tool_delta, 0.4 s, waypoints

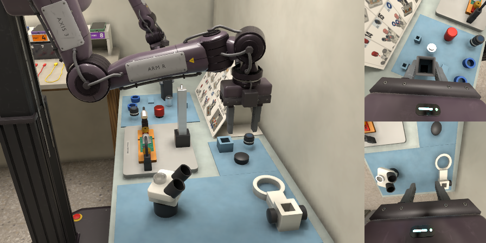R 145 418 712, 0 100 0, 99 0 12, 50. L -74 568 1375, 25 81 -53, -90 0 -43, 42. Base. Camera 655, 0 49 87, 100 1 0

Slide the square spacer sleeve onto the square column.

R500500500 L612512416496501505483 B500500500
